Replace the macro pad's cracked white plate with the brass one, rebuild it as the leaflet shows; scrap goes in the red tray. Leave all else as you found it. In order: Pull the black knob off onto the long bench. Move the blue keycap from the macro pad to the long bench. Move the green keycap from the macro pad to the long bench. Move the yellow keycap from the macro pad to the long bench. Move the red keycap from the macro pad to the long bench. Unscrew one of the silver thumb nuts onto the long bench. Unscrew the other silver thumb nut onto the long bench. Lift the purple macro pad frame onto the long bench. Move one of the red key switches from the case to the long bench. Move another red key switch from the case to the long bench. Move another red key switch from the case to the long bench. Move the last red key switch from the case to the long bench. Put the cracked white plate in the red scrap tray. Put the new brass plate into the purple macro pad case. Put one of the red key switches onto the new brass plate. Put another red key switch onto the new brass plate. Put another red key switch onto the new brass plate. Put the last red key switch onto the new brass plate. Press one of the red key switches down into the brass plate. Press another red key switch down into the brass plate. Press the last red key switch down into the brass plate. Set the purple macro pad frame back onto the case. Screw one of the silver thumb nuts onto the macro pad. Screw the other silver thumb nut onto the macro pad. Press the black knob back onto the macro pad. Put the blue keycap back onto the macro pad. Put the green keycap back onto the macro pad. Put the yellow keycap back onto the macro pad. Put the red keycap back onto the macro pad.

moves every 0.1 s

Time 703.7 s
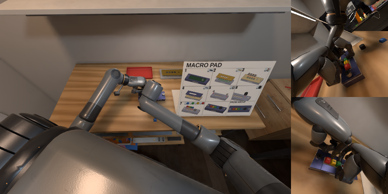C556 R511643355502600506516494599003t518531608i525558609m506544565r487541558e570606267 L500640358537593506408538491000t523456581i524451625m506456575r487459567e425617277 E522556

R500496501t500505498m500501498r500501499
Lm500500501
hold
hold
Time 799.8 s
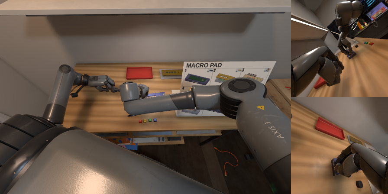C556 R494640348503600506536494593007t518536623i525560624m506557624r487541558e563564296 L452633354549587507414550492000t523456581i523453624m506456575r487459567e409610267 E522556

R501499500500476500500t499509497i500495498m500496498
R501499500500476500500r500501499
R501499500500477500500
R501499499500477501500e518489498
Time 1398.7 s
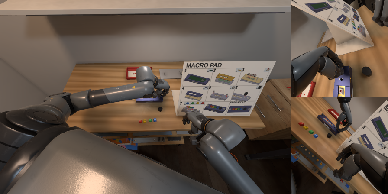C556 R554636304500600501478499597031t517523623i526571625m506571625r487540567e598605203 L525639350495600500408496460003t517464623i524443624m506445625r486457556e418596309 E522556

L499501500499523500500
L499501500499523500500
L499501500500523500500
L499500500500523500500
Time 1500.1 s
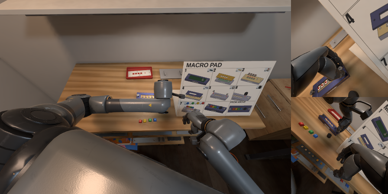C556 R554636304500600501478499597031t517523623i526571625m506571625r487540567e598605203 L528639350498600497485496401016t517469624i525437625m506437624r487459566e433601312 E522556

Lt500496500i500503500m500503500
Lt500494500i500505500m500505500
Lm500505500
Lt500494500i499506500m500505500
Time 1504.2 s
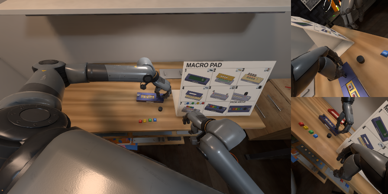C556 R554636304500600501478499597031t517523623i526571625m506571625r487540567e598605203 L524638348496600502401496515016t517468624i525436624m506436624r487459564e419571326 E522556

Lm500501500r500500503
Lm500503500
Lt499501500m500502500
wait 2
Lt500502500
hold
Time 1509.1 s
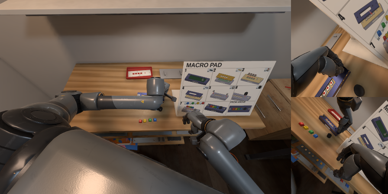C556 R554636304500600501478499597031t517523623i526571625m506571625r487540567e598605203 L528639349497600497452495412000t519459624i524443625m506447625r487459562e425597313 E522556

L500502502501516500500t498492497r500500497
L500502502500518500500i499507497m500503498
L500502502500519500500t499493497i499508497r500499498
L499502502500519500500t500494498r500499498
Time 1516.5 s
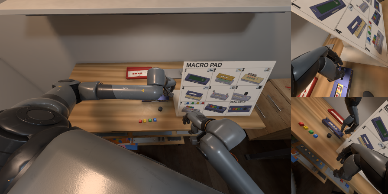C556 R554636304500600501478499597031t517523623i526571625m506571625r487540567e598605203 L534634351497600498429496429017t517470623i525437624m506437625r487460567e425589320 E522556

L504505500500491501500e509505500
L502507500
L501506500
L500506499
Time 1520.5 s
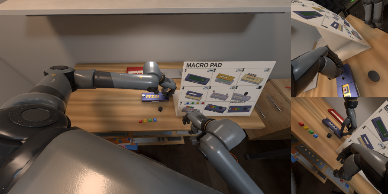C556 R554636304500600501478499597031t517523623i526571625m506571625r487540567e598605203 L533639351496600501402496482001t517462623i524445624m506445624r487458559e423577326 E522556

Lr500500502
Li500499500m500498500r500500502
Lt499499500i500501500m500501500r500500502
Lt499500500i500501500m500501500r500501502
Li500501500m500501500
Lr500500502
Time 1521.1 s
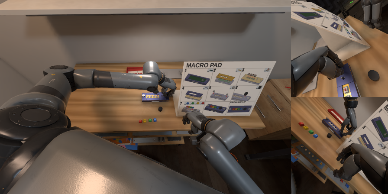C556 R554636304500600501478499597031t517523623i526571625m506571625r487540567e598605203 L533639351496600501402497482003t517464623i524444625m506445625r487460563e423577326 E522556

L501500500t500501500i500499500m500499500r500500502
L501499500500501501500t500503500i500497500m500496500r500500502
Lt500505500i501494500m500494500r500500503
Lm500494500
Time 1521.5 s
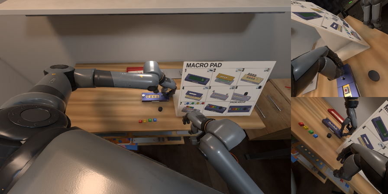C556 R554636303500600501478499597031t517523623i526571625m506571625r487540567e598605203 L534639351496600501401496483008t517466623i525441625m506442624r487459565e424577326 E522556

Lm500496500r500500502
hold
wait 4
L500500501t500497500i500504500m500504500
Lt500496500i500505500m500505500
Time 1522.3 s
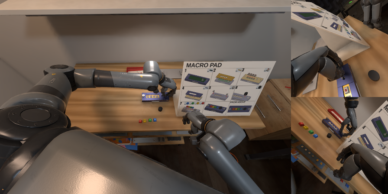C556 R554636304500600501478499597031t517523623i526571625m506571625r487540567e598605203 L534639351496600501402496483013t517468623i525438625m506438625r487459567e424577326 E522556

Lt500496500
Lt500498499i500501499m500500499r500500499
Lt501495498i500502498m500500498r500500497
Lm500500499
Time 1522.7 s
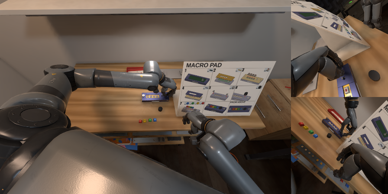C556 R554636304500600501478499597031t517523623i526571625m506571625r487540567e598605203 L534639351495600501401496483009t517466623i525440624m506440624r487459565e424577326 E522556

L500499500500501500500t501493498i500504499m500503499r500500497
L500499500500504500500r500500497
L500499500500509500500r500500497
L500499500500513500500r500500497
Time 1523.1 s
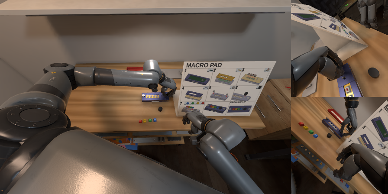C556 R554636304500600501478499597031t517523623i526571625m506571625r487540567e598605203 L533639351495600501401496490008t517465623i525440624m506441624r487459562e424575327 E522556

L500499500500514499500t500495499r500500497
L500499500500512500500
L500499500500509500500
L500500500500505500500r500499499
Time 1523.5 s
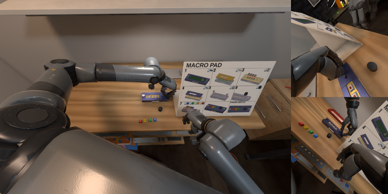C556 R554636304500600501478499597031t517523623i526571625m506571625r487540567e598605203 L533639351496600502400496508007t517465623i525441624m506442624r487459559e426573329 E522556

hold
hold
Lt500497499i500502499m500501500
Lt500499500i500501500m500501500
Lt500501500i500499500m500499500
Lt500502500i500498500m500498500
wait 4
Lr500501502
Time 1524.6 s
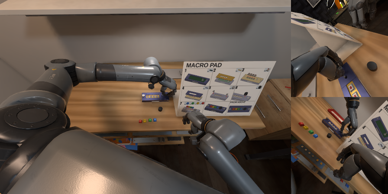C556 R554636304500600501478499597031t517523623i526571625m506571625r487540567e598605203 L533639351496600502400496509012t517467623i525438624m506440624r487458559e426573329 E522556

Lt500501500m500499500r500501504
hold
Li500499500r500500504
Lm500499500r500500503
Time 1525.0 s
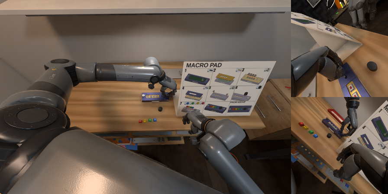C556 R554636304500600501478499597031t517523623i526571625m506571625r487540567e598605203 L533639351496600502400496509013t517468623i525438624m506439624r487459563e426573329 E522556

L500498500r500500503
L500494500t499501500r500500503
L499490499500499500500i500499500m500499500
L497488496500496500500
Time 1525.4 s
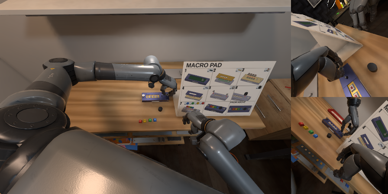C556 R554636304500600501478499597031t517523623i526571625m506571625r487540567e598605203 L533636351496600502400496508015t517469623i525437624m506438624r487459566e425572329 E522556

L495489492500493500500t500503500i500498500m500497500
L492494487500489500500
L490498484500486500500t500504500i500497500m500496500
L490500483499485500500
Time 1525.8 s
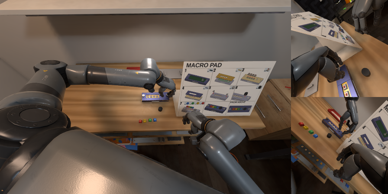C556 R554636304500600501478499597031t517523623i526571625m506571625r487540567e598605203 L530633345496600502401496490021t517472623i525435624m506434624r487459567e420572326 E522556

L490500483499485500500t500503500i500497500m500497500
L491501483500485500500
L491501483500485500500t500503500i500497500m500497500
L491500482500485500500
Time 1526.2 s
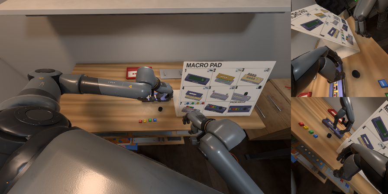C556 R554636304500600501478499597031t517523623i526571625m506571625r487540567e598605203 L526634338496600500405496468027t517475623i525432624m506431624r487459567e414576321 E522556

L491501482500485500500t500503500i500497500m500497500
L492505484500488500500
L494510486500491500500
L497515489
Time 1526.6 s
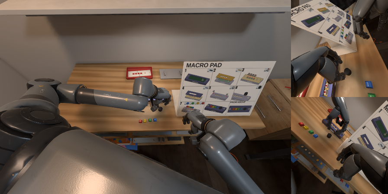C556 R554636304500600501478499597031t517523623i526571625m506571625r487540567e598605203 L523636332497600499412497453031t516477623i526429624m506429624r487459567e410582315 E522556

L500518492500499501500
L501518496
L501514498
L500511499
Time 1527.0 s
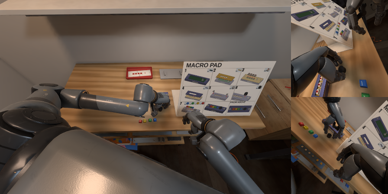C556 R554636304500600501478499597031t517523623i526571625m506571625r487540567e598605203 L524643330496600499412496453031t516477623i526429624m506429624r487459567e411586313 E522556

L500507499
L500503500
hold
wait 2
Lt500494500i499506500m500506500
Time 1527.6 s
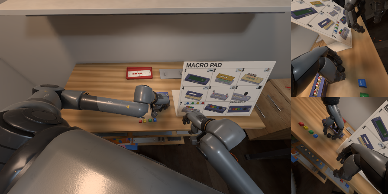C556 R554636304500600501478499597031t517523623i526571625m506571625r487540567e598605203 L524644330496600499412496453031t516477623i526429624m506429624r487459567e411587312 E522556

Lt500489500i499511500m500511500
Li499511500m500511500
Lt501500500i500501500m500499500
Lt501497499i500499499m500500499r500500499
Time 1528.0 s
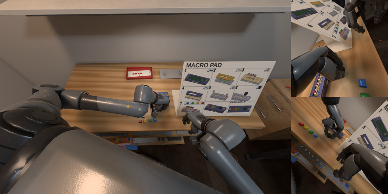C556 R554636304500600501478499597031t517523623i526571625m506571625r487540567e598605203 L524644330496600500412496453020t517472624i525437625m506435625r487459567e411587312 E522556

Lt501492497i500500498m500501498r500500497
Li500502499
Lt500492498i500504499m500505498r500500497
Lt500494499r500500497
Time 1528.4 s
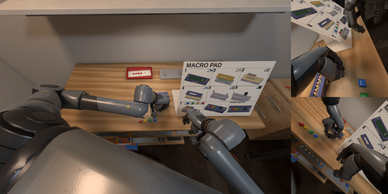C556 R554636304500600501478499597031t517523623i526571625m506571625r487540567e598605203 L524644330496600499412496453018t517469623i525435624m506434624r487459564e411587312 E522556

Li500505499
Lr500500497
hold
Lm500504499r500500497
hold
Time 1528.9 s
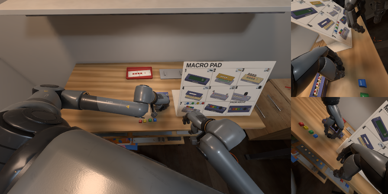C556 R554636304500600501478499597031t517523623i526571625m506571625r487540567e598605203 L524644330496600499412496453018t517471623i525437624m506435624r487459560e411587312 E522556

hold
L500497500t500492498i500503499r500499498
L500494500
L500490502
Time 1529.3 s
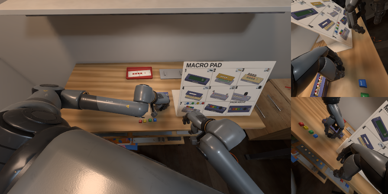C556 R554636304500600501478499597031t517523623i526571625m506571625r487540567e598605203 L524644330496600499412496453018t516471623i525437624m506435624r487459558e411587312 E522556

L500486503r500499499e499491507
L500484504e499490507
L500485505e499491506
L501486507500498500500e501493505
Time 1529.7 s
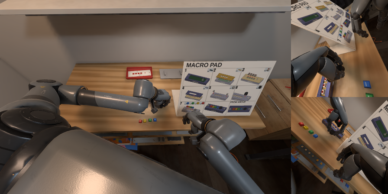C556 R554636304500600501478499597031t517523623i526571625m506571625r487540567e598605203 L524638331496600500412496453018t516470623i525437624m506435624r486458556e411583315 E522556

L502488510500496500500
L502492512500492500500
L502496512500488500500
L502498513500486500500
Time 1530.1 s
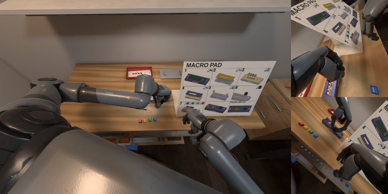C556 R554636304500600501478499597031t517523623i526571625m506571625r487540567e598605203 L525633337496600499418496443018t516470623i525437624m506435624r486458556e413583316 E522556

L502499513500485500500
L503499514500485500500
L503499514501485500500
L503499514501485500500
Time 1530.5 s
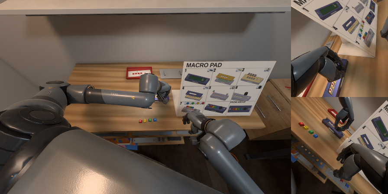C556 R554636304500600501478499597031t517523623i526571625m506571625r487540567e598605203 L526633343496600498433496426018t516470623i525437624m506435624r486458556e417587316 E522556

L503500513500485500500
L503500514500485500500
L503500514500486500500
L503501512501488500500
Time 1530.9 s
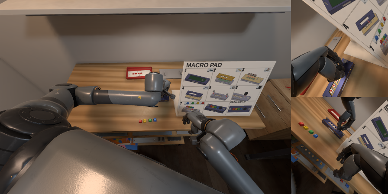C556 R554636304500600501478499597031t517523623i526571625m506571625r487540567e598605203 L527633349497600497450496413018t516470623i525437624m506435624r486458556e423591317 E522556

L502503509501491501500e509502503
L501504505500495501500
L500505502500498500500
hold
